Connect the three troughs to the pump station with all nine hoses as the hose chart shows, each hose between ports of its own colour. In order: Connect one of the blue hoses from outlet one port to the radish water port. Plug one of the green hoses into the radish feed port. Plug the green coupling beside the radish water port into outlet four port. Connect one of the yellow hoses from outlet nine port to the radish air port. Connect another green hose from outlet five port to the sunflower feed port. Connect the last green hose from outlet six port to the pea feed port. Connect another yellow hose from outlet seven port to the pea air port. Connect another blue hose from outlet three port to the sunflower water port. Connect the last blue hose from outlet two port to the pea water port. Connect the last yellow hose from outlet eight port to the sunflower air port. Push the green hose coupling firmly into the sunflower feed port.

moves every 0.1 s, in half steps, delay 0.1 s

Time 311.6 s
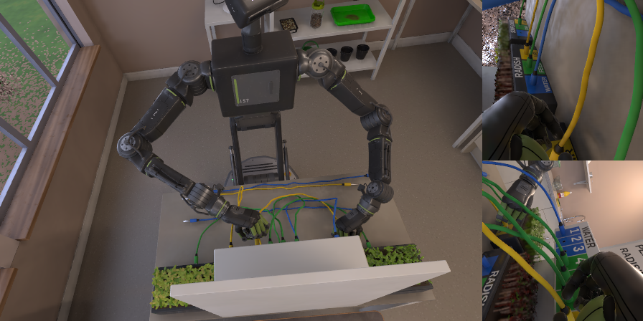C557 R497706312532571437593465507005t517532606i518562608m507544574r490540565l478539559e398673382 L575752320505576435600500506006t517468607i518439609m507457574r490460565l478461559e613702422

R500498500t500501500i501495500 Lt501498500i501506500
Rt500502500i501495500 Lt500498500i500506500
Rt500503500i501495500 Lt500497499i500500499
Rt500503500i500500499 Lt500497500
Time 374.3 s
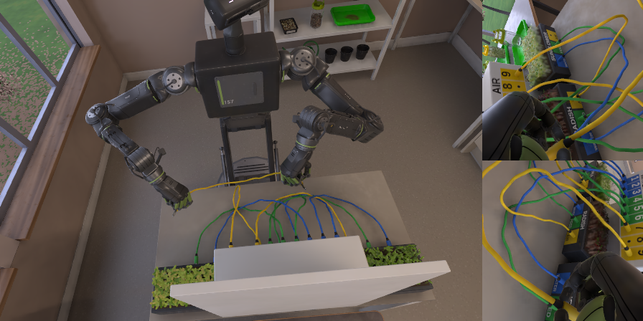C557 R428715343487590459598505481001t518535605i519557608m506545563r490543556l478542551e359673419 L529695351531588463592482536001t518465605i518443608m506455563r490457556l478458550e593688399

R481522460497482494500e510514482 L402488455502522496500
R481530463500484497500e515522478 L402492458504520493500t502484492i504517488
R481538463501484499500e521532472 L401498459506518492500
R484550463507484499500 L404506456510518490500
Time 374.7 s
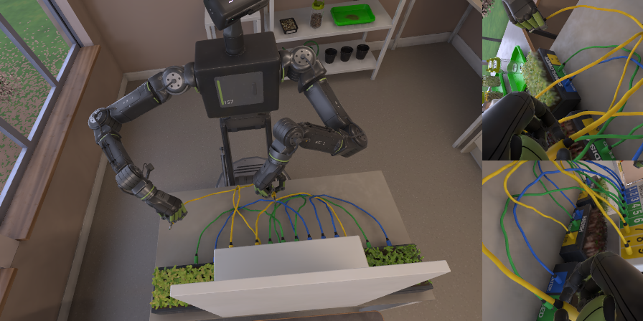C557 R424720333497590456600501495001t518535605i519557608m506545563r490543556l478542551e361677416 L508692340529587461595477519001t518465605i518443608m506455563r490457556l478458550e575684384

R485558461511486500500 L412512451516520491500e416454458
R491568462514490500500 L438524443523520492500e433454470
R498578463520494501500 L470536440527518494500
R504580466520498501500 L496548443527514496500
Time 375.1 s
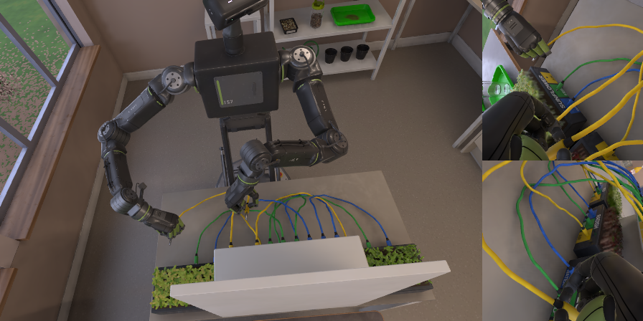C557 R420734325502593463600499505001t518535605i519557608m506545563r490543556l478542551e368686407 L489696329531589467595468502001t518465606i518443608m506455563r490457556l478458550e556675374

R506578469518498502500t502516492i503482487 L511552451527512499500
R506566478511500503500 L514550465518508499500
R505548485504500502500 L508540479508504500500
R500522494 L504522493
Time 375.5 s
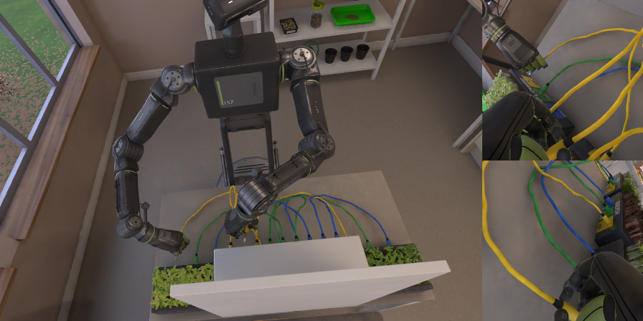C557 R421751318503597476600499507001t518535606i519557608m506545563r490543556l478542551e380694396 L489707319532593482593466487001t518465606i518443608m506455563r490457556l478458550e546673372

hold
L503498503t502482490i504518488
R503498503
hold
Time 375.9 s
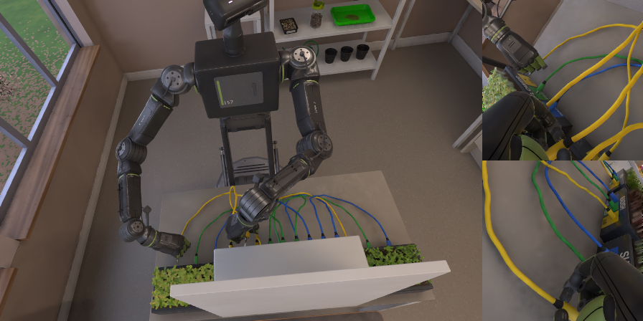C557 R421754317503597476600499507001t518535606i519557608m506545563r490543556l478542551e382695395 L489710318531593483593466486001t518465606i518443608m506455563r490457556l478458550e545674373

R501498501
L503498503501502499500
R502494496 L504496496504510496500
R503492492 L506494489506516492500
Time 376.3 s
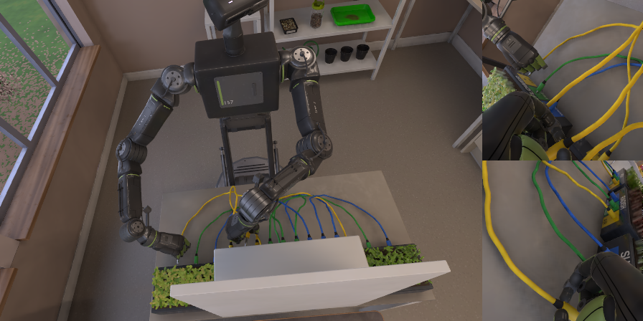C557 R421755317502597476600499507001t518535606i519557608m506545563r490543556l478542551e383695395 L489710317532593483593466486001t518465606i519443608m506455563r490457556l478458550e545674373

R502492487 L505494487504512493500e470462492
R502494487 L502496487e480466494
R505496487 L502496487e483476497
R504496490 L502496490e482482498
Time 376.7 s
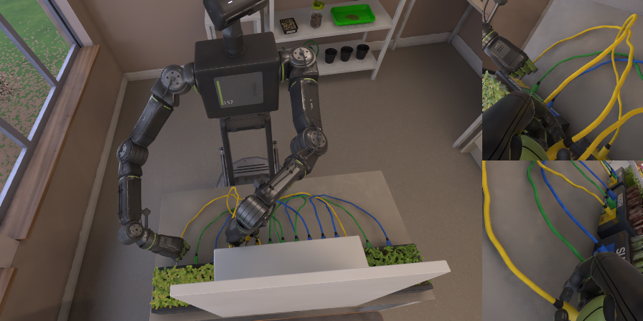C557 R421754314503597476600499507001t518535606i519557608m506545563r490543556l478542551e385694393 L490710314534592483590462477001t518465606i519443608m506455563r490457556l478458550e540667371

R502496490 L502496493e482486498
R503496492 L500494494499500501500e489486500
R502492496486500500500 L500496497496498507500e510494499
R501488499472500499500 L500496500493496515500
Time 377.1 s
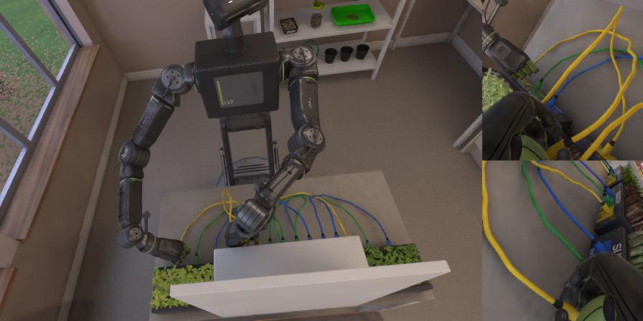C557 R422754311503597476600499507001t518535606i519557608m506545563r490543556l478542551e387694390 L490710312534592483590463477001t518465606i519443608m506455563r490457556l478458550e538664371

R501486499466500499500 L499496501491496520500e540512501
R502486496465500498500 L499496501491496520500
R502490493466502496500 L497496500488496519500
R502494493468502498500 L497496500488496519500
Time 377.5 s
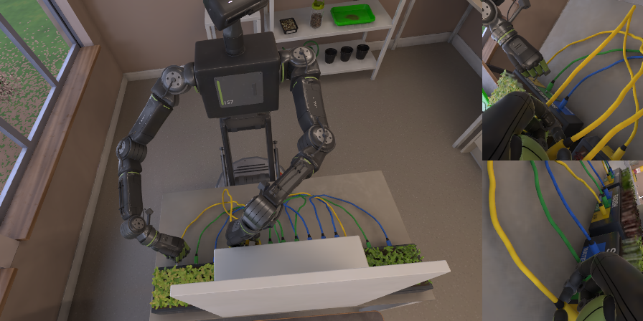C557 R422752310503589455600500507001t518534606i519557608m506545563r490543556l478542551e381696399 L489710311523595478594473482001t518465606i519443608m506455563r490457556l478458550e546666371

R500492489477500499500 L497494500488496519500
R500492483490500498500 L497494500488494519500
R501494480 L499496499487494518500
R501494480 L497496497487494518500
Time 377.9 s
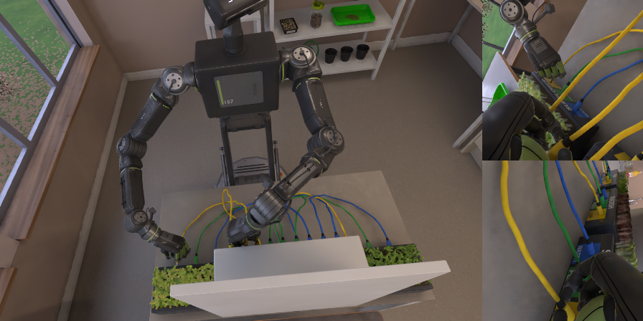C557 R422751309505582443600499507001t519534606i519557608m506545563r490543556l478542551e379699403 L487709311511595471598485487001t518465606i519443608m506455563r490457556l478458550e554672373

L497496497487492518500
R500494486 L497498497487492518500
L499500496480490516500
L500502494473486515500
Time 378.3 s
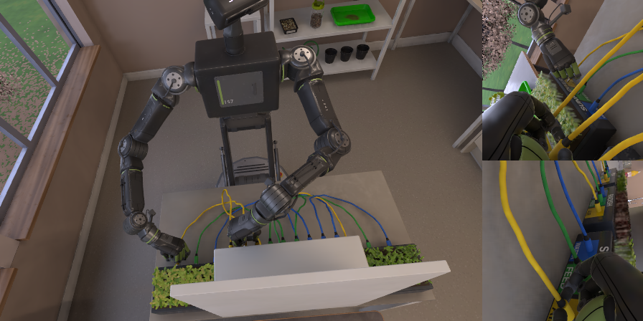C557 R422751307505582442600499507001t520534605i519557608m506545563r490543556l478542551e380699402 L486708310501592462600497493002t519466606i519443609m506455563r490457556l478458550e561677376

Rt500516493i504481486 L502502493471482511500e526536522
L504502493473484504500
L506500489482490501500
L507498485
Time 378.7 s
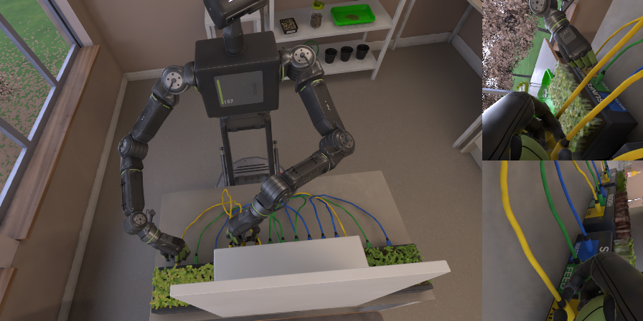C557 R422751307505582442600499507001t519534605i518557608m506545563r490543556l478542551e381699401 L485708309500583445600503504002t519466606i519443609m506455563r490457556l478458550e566684380

L509498480
L509500478
hold
hold
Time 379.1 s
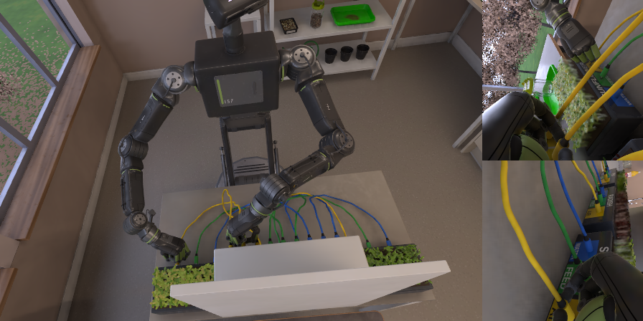C557 R422751307505581442600499507001t519534606i518557608m506545563r490543556l478542551e381699401 L485708308500582443600504506002t520466606i519443609m506455563r490457556l478458550e566684380

hold
R500498497t500508497i502490494 L509502495t500483491i504517489m500500501r500500501l500500501
R500498503t499500500i500499500 L508502503t499491495i502508494m500501505r500502503
R498498516492500500500t500498500i500502500 L507502519t498501500i500498498m500501508r500503508l501502505
R498500524483500500500t500496500i499504500e474502539 L506502533t498504502i499494499m500499507r500502505l501503508
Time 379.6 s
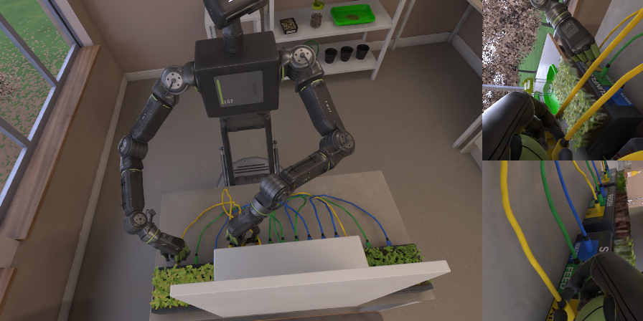C557 R422751307505581442600499507002t519534606i518558609m506545563r490543556l478542551e380699402 L485708308500581442600504506002t519466606i518443609m506455565r490457557l478458551e566684380

R501500524486500500500t500493500i499507499m500499503r500499502l500499501 L503502533t499505502i498494499m500500506
Rt499495501i499507499m500499506r500498506l501497503 Lt500505500m500501504r500500502
Rt499499500i500503499m500500506r500499504l501498505 Lt501504499
Rm500500506r500497504 Lr500500502
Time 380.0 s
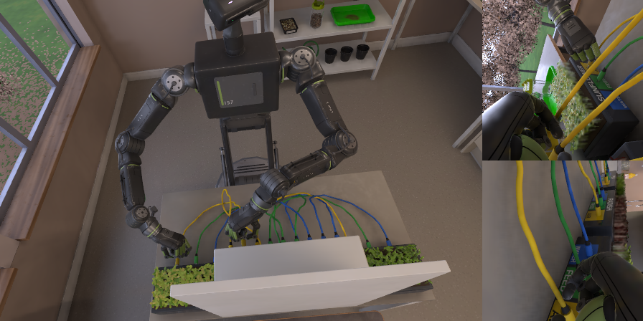C557 R422751310505576435600499507012t519527606i517565608m506544566r490542559l478540552e376699408 L485708312501581442600504506008t516469607i518436607m506456574r490460563l479461559e569686381

Rt499502500i500499500m500500505r500498504l500500502 Lr500500502
Rm500500504l500500502 Lt502502501i500500501r500500502
hold
R504496504r500500502l500500502
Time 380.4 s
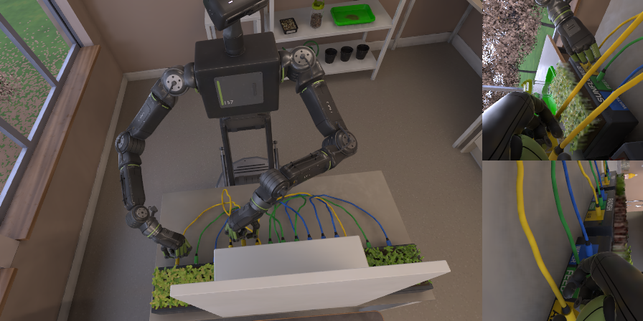C557 R422751310505576435600499507010t517529606i517565608m506543573r490540564l478539556e376699408 L485708312500582442600504506008t517470606i518436607m506457574r490460565l479461559e568686381

hold
Rl501500502 Lt502502501
Rr500501500
hold
Rt500505500i500495500 Lt501497500i501505500
Lt501496500
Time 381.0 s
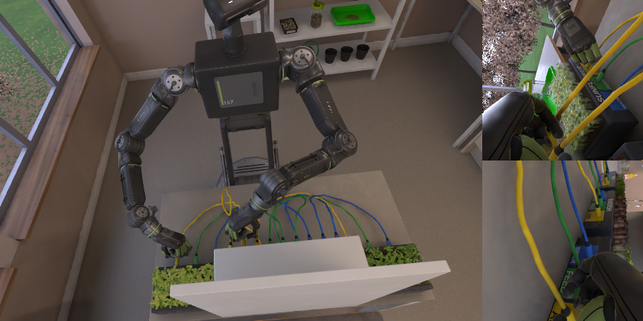C557 R422751310505576435600499507010t517529606i517565608m506544574r490540566l479539559e376699408 L485708312500582442600504506008t517470606i518436608m506457574r490460566l479461559e568686381

Ri500495500 Li501506500
Ri500495500 Lt500498500i500505500
Ri500495500 Lt500498500i500505500
Rt501502500i501495500 Lt501502500i501506500
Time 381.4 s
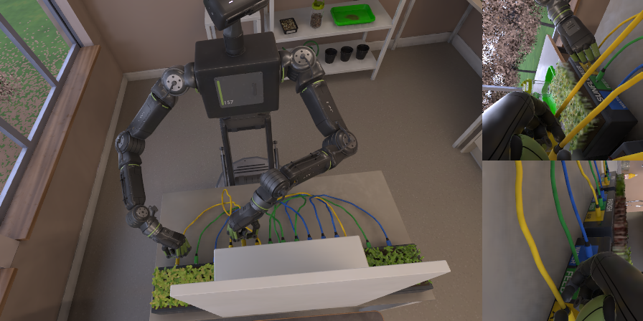C557 R422751310505576435600499507002t517534606i518559608m507544574r490540566l479539559e376699408 L485708312501582442600503506001t517466607i519443608m506457574r490460566l479461559e569686382

Rt501503500i501495500 Lt501498499i501504498
Rt500501500i500497500 Lt502490494i502510493m500500497r500500498l500499498
Rt501508495i502491494m500500499r500500499l500500499 L504498502t503480489i504517487r500500497l501500497
R501498501t502518489i504483488m500500497r500500497l500500497 Lt503481489i504517487m500500497r500500497l501499497
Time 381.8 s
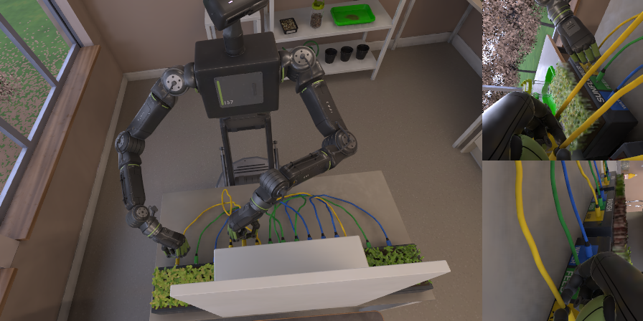C557 R422751310505576435600499507000t518535607i519555609m507544574r490540566l479539559e376699408 L485708312501582442600503506000t517464606i519447608m507457573r490460565l479461559e568686381

Rt503524483i505478481 Lt502484491i503516489m500500497r500500497l501499498
Rt503523484i504478483m500500497r500500497l501500497 Lt502484491m500500497r500500497l500500498
Rt503521486i505480485m500500497r500500497 Lm500500497r500500497l500500498
R501496501t502517490i504483489m500500497l501501498 Li503516489m500500497r500500497l500500498
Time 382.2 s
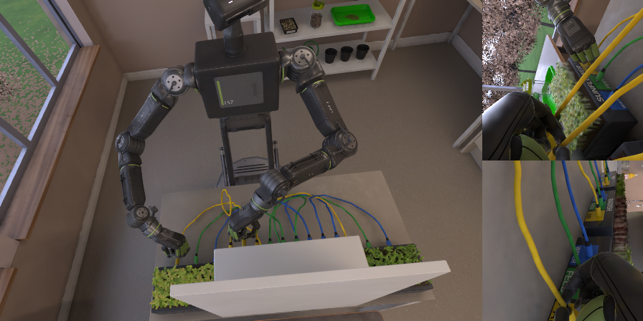C557 R422751310505576435600499507000t518537605i519553607m507544571r490540563l479539556e376699408 L485708312501582442600504506000t518463605i520447607m507457569r490460561l479460555e569686382

R501496499t501513493i502487492m500500497r500500497l500501498 L503498500m500500497r500499497l500499498
R502496493t501511495i502489494m500500497l500500498 L503498494m500500497l500499498
R503496486t501512494i502488493m500500497r500501497l500500498 L504496490t503483490i504517488m500500497r500499498l500499498
R503496480t501515492i502485491m500500497r500501497l500501498 L506496483t503480488i504519486m500499498
